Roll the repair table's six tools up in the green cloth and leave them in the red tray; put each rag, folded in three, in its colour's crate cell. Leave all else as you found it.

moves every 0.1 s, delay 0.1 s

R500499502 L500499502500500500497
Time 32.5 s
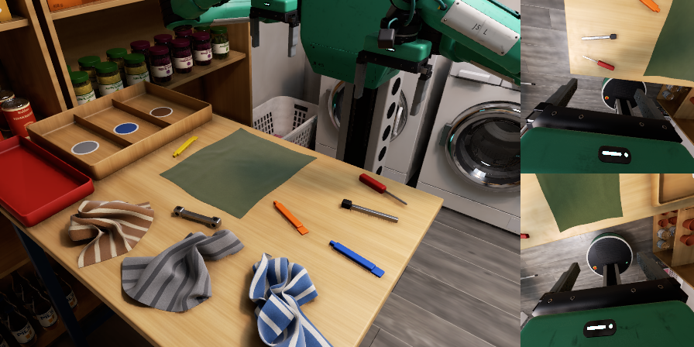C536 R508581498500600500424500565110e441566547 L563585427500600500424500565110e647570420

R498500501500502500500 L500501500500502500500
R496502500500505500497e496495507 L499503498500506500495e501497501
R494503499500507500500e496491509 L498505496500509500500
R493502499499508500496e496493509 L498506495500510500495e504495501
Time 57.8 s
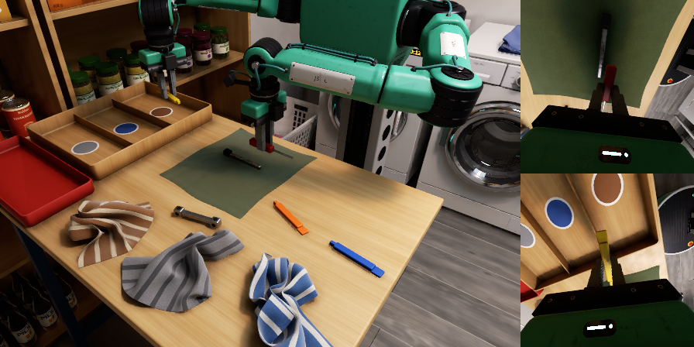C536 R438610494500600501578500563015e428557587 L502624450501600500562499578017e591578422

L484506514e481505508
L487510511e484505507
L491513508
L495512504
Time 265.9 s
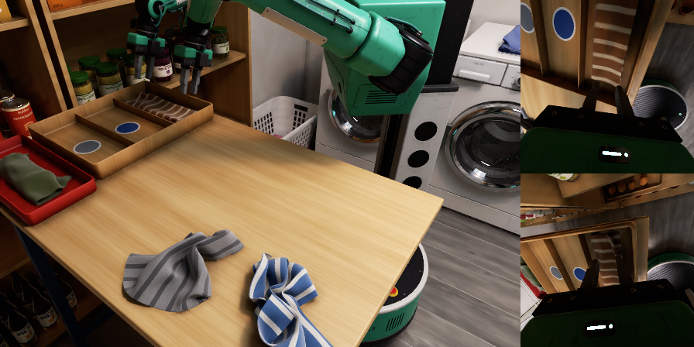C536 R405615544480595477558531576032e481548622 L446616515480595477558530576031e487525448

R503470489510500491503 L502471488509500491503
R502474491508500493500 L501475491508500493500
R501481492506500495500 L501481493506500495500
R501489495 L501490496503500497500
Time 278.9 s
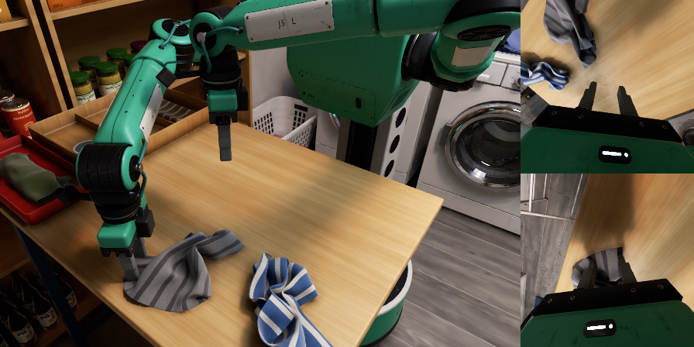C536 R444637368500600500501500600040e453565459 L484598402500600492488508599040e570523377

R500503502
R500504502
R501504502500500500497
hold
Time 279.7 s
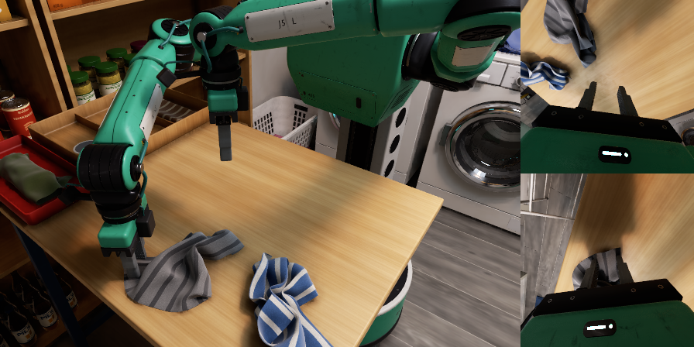C536 R444637368500600500501500600029e453566460 L485598402500600492488508599040e570523377

R500503504500500500496
R500504504
R500504503500501500497
R500503504
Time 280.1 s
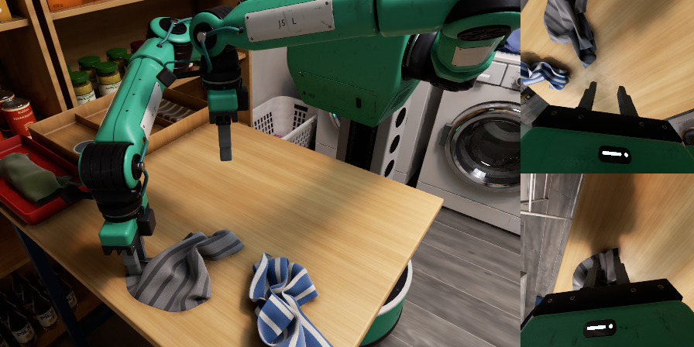C536 R444637369500600500501500600022e452565461 L485598402500600492488508599040e570523377

R501503504500500499496
hold
R501504503500500500497
hold
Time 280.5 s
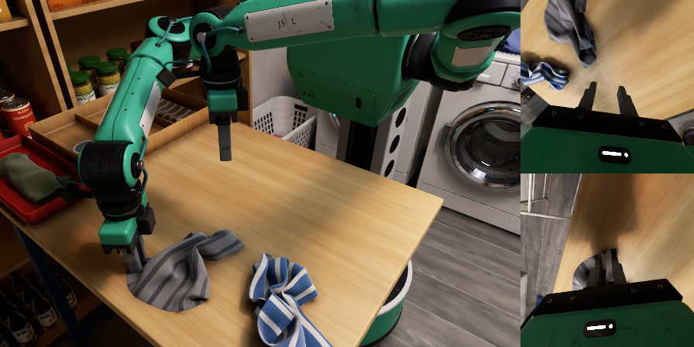C536 R444637369501600499502501600015e451565461 L484598402500600492488508599040e570523377

R501504504501500500496
hold
R500504503500500500497
R500504504
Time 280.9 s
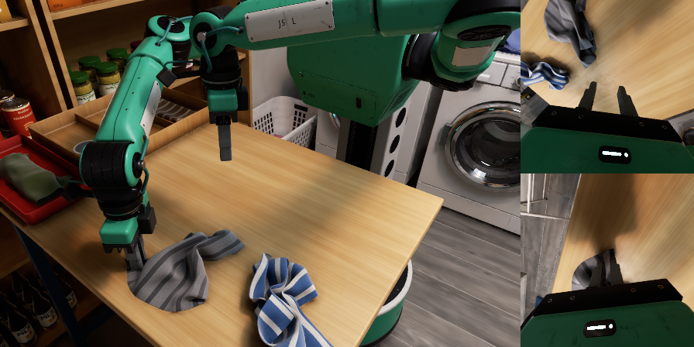C536 R444637370500600500502500600007e450564462 L485598402500600492488508599040e570523377

R500504504500500500497
R501503504
R501504504
R500504504
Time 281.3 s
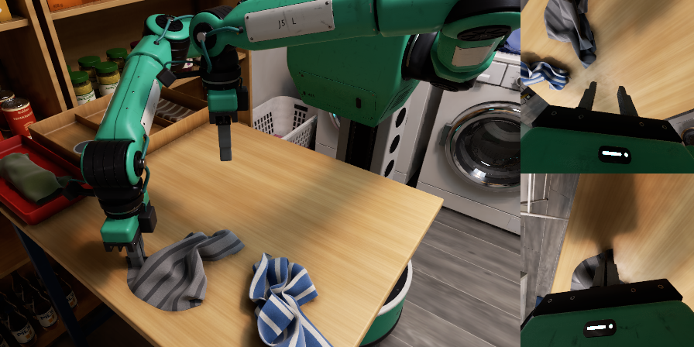C536 R444637371500600499502501600003e449564463 L484598402500600492488508599040e570523377

hold
hold
R501504503
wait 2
R498494510501497499500 L503500496502496500500
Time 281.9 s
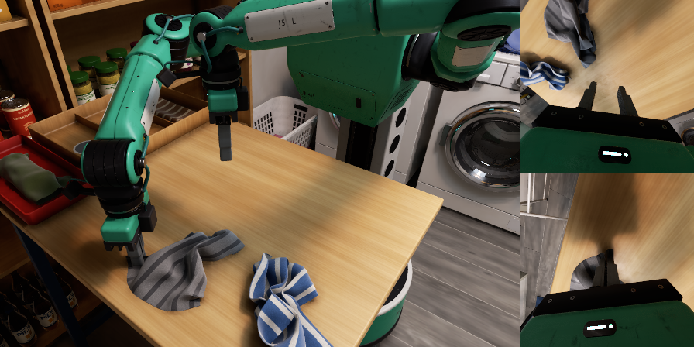C536 R444637371500600499502501600003e449564463 L484598402500600492488508599040e570523377

R495484518501495499500 L505500492504491501500
R492477522501494500500 L507501489505488501500
R493476524501493500500 L508501489505487501500
R493479526500493500500 L506500489503486500500
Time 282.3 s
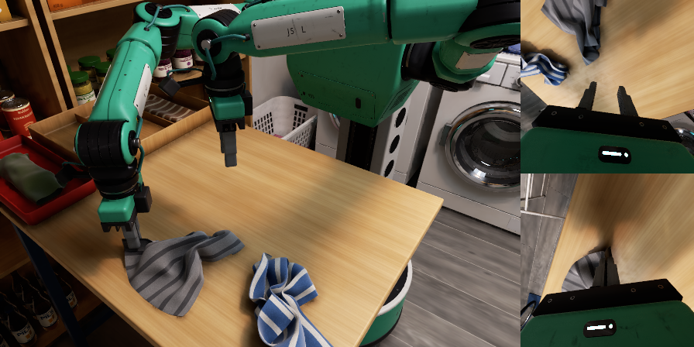C536 R441631378500600501494499600003e443559469 L487599398500600498474502597040e574525375

R493483527500492500500 L503500491501487500500
R493484529500491500500 L501500492500487500500e502499500
R494485530500491499500 L501500492500487500500e501498501
R495486531500491499500 L501500492500487500500e500499500
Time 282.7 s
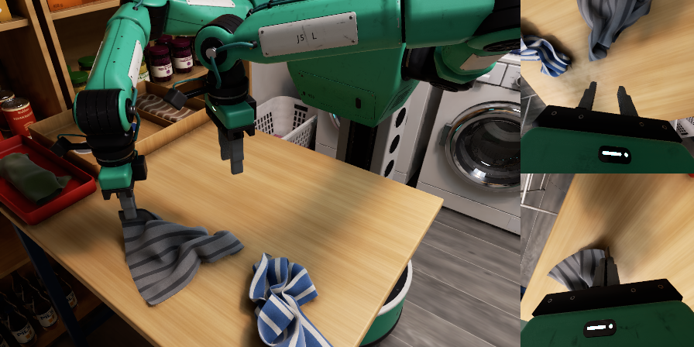C536 R438623390500600500481500598003e435552480 L488599394500600500455500589040e577525373

R496489532501491500500 L501500492500487500500e499500500
R497493531501492500500 L500500493500487500500
R499497530500492500500 L498501493500487500500
R500502531500491500500 L497501493500487500500
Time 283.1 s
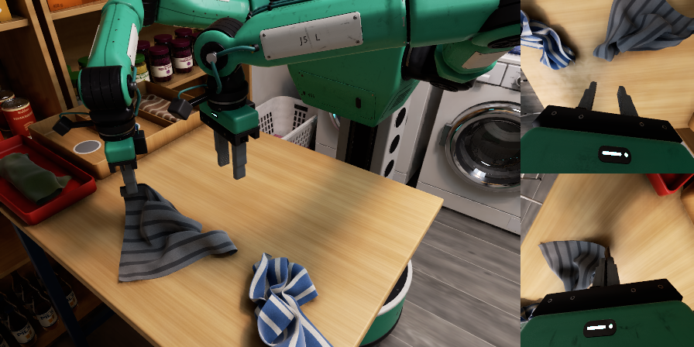C536 R436619404500600500469500595003e428548493 L488599390500600500438500578040e577524373

R502508534501491500500 L497502494500487500500
R504513535501490499500e490502526 L495502494499486500500
R505515534500490499500 L494503493499485500500
R504516533500491500500 L494503492500484501500e492500503
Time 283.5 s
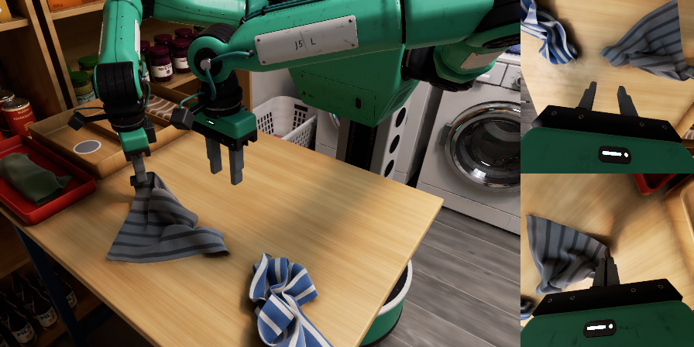C536 R437624418501600501455500589003e422548506 L486601387501600500422501563040e576524374

R504516530500492500500 L494503493500485501500
R504513524500494500500 L495503494500489500500
R503509518500495500500 L497502495500492500500
R502504510501497500500 L499500497500495500500
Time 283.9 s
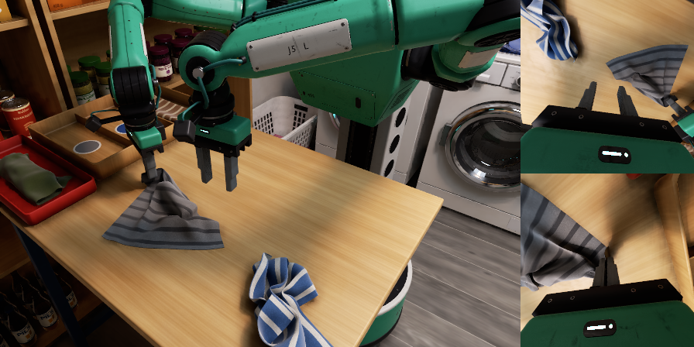C536 R438630430500600500445500584003e418550517 L483602383500600500411500546040e573524375

hold
hold
hold
hold
hold
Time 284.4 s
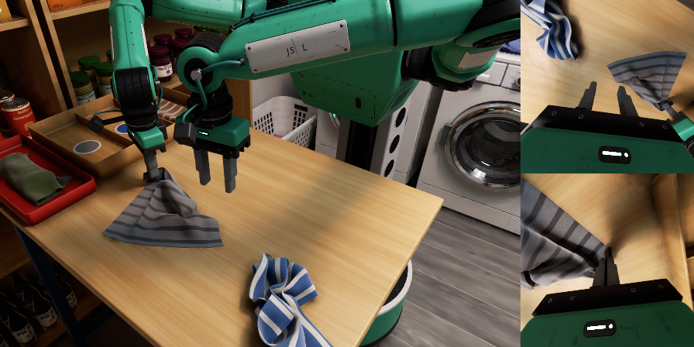C536 R438631432501600501444500583003e418550519 L482602383500600500410500544040e573525375

R501499500
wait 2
R501500500499501500500 L497501502500504500500
R501500500498503500500 L493503503500508500500
R501499501497504501500 L490505504500510500500
R501498501497505501500 L488505504500511501500
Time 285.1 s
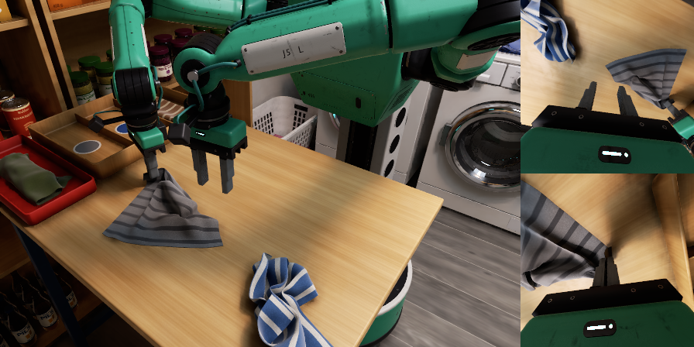C536 R438631431501600499446501584003e418551519 L481603383500600500413500549040e571526375

R501498500497506500500 L487505504500512501500
R501499500496506500500 L486505504500514500500
R501499500496506500500 L484505504500515500500e481509506
R501499500496506500500 L483505504500515500500
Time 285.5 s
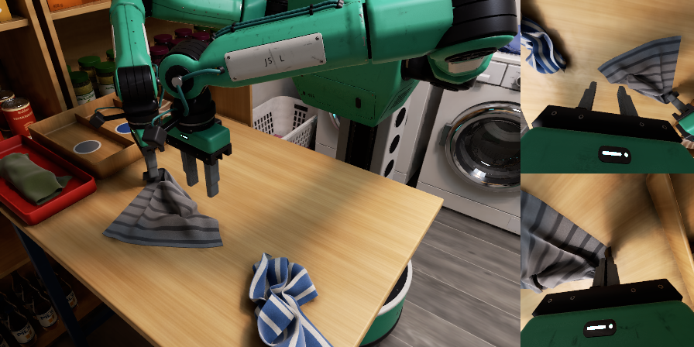C536 R438631431500600494453505588003e417551522 L474606385500600500424500565040e565530376

R500499501496506500500 L483506504499515500500
R501499501496507500500 L483508504499516501500
R502499500496507500500 L483508505500517501500
R502499500497506499500 L483508505500517500500
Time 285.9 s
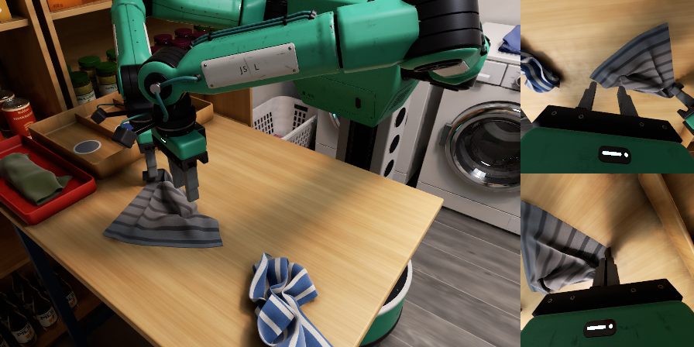C536 R438631431499599488462510592003e417551525 L466609386500600500441500581040e557534378

R501499500497506498500 L482508505500516500500
R501500500497507498500 L481509506500517501500e479513510
R501500500497507498500 L481509505500517501500
R502499500497507498500 L482508504500516500500
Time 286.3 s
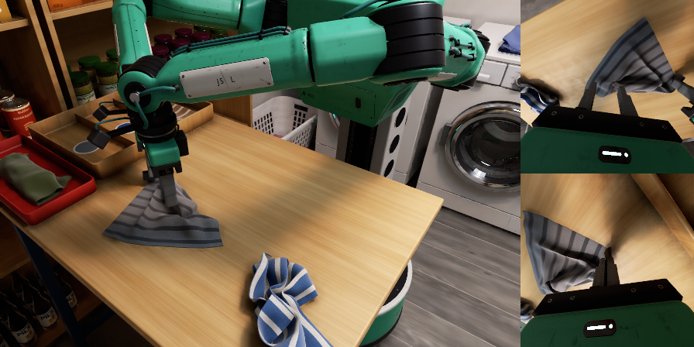C536 R438631431500599484472516595003e416552527 L457613388500600500465500594040e549540381

R502499500497507498500 L481509505500515500500
R501499500497506498500 L481510505500515501500
R500499501498504498500 L478512505500517501500
R501499501499502499500 L477513505499518500500
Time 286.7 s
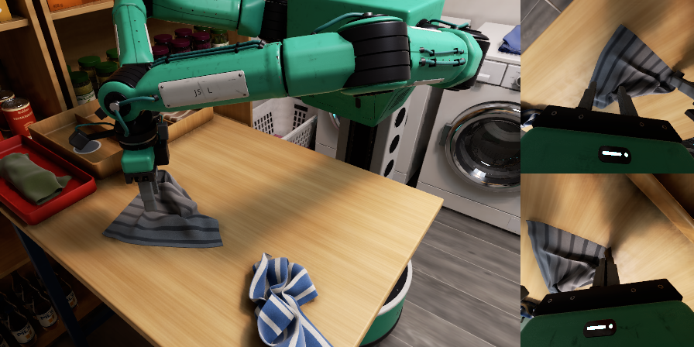C536 R438632431502598479482521596003e416553530 L448618390500600501488499599040e541547386

L476515507499518500500
L475516507500518501500
L477517506500516501500
L480517505500513501500
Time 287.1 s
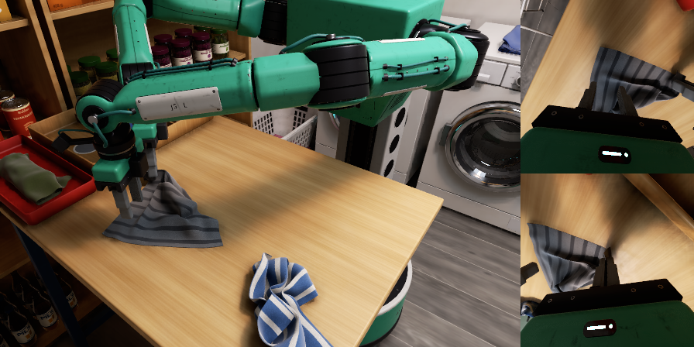C536 R438632432502598478484522596003e415554531 L437624393501600500516500599040e529557395

L486515503499509501500
L491513502499505500500
L496511502
L499510502
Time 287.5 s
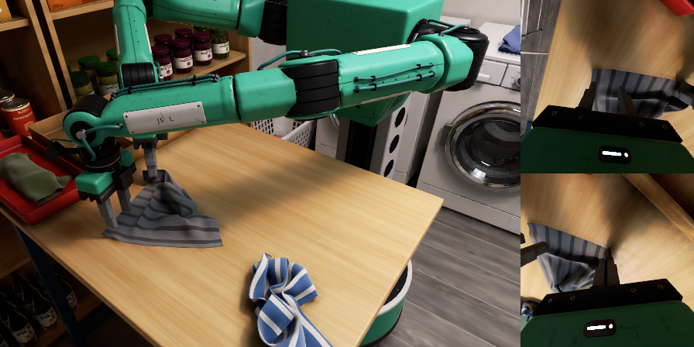C536 R438632432502598478484522596003e415553531 L429632394501600500531500595040e522566405

L500509500
L500507501
L501503501
hold
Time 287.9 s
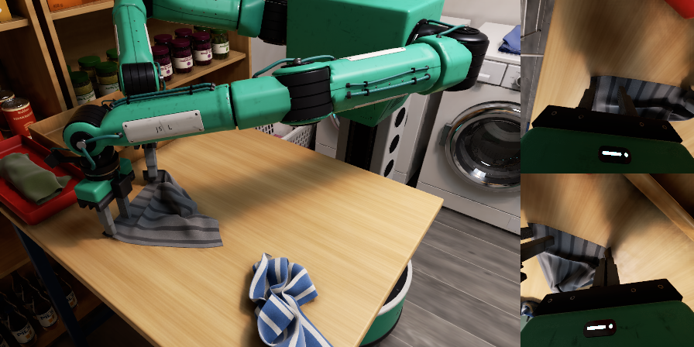C536 R438632431502598479484522596003e415553531 L428636394501600500531500595040e520570407

hold
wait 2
L503499500
L504499500
hold
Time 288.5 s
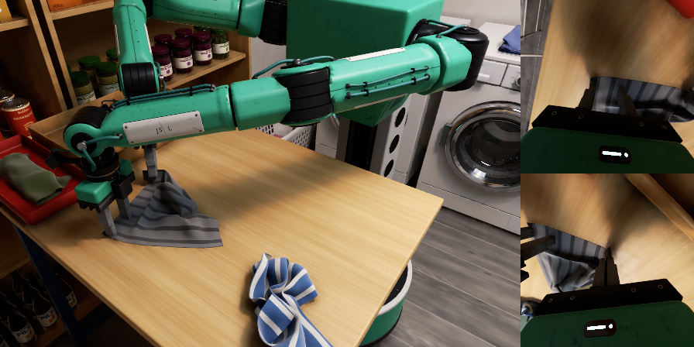C536 R438632432502598478484522596003e415553531 L428637394501600500531500595040e520570407

hold
hold
hold
L503501500500500501500
L503503500
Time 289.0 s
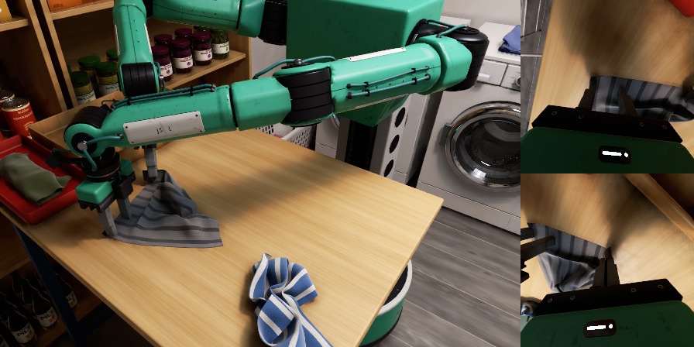C536 R438632432502598478484522596003e415553531 L428637394500600500531500595040e520569406

L502503500
L502503501
L502504501
L502504501500500500496
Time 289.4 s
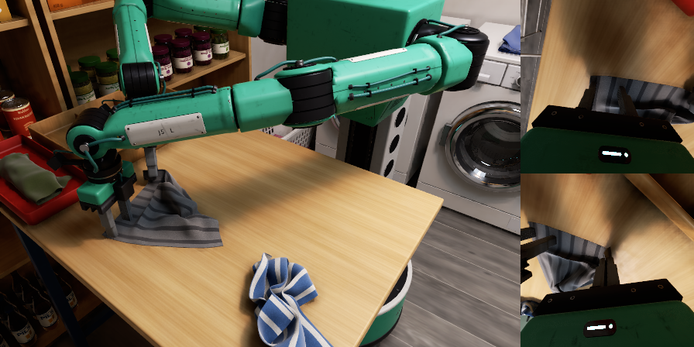C536 R438631432502598478484522596003e415553531 L429637394500600500531500595040e521570406

hold
L502503502500500500496
hold
L503503503500500500497
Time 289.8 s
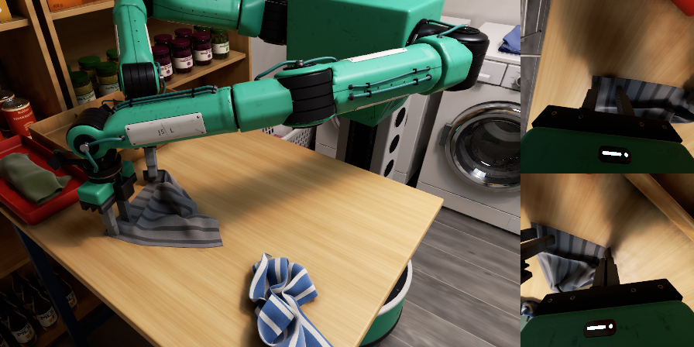C536 R438632432502598478484522596003e415554531 L428637394500600500531500595033e521570406

hold
L503503503500500500496
hold
L503503502500500500497
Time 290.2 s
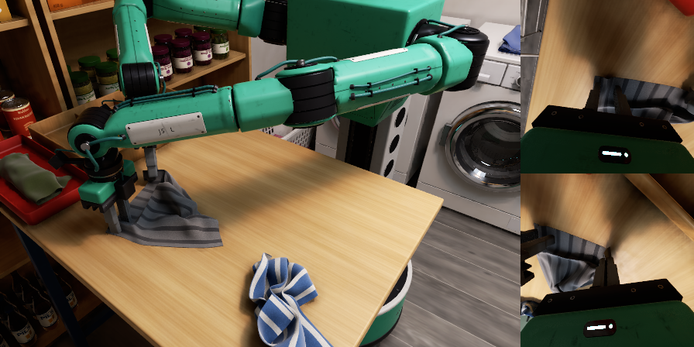C536 R438632432502598478484522596003e415554531 L429637395500600500531501595025e521569405

L503503503
L503503503501500500496
hold
L502503502500500500496
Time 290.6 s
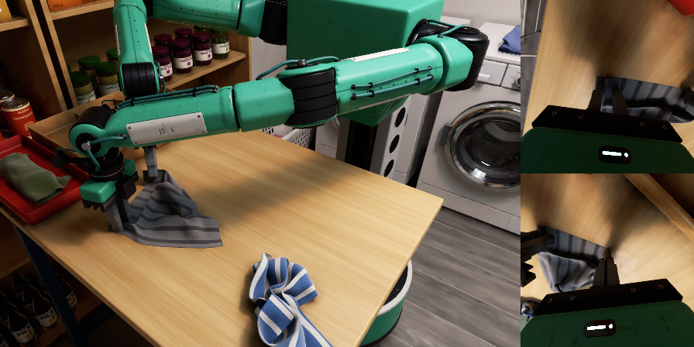C536 R438632432502598478484522596003e415554531 L429637396499600500530500595018e522569404

L503503503
L503503503500501499497
L503503503
L503503503500500500497
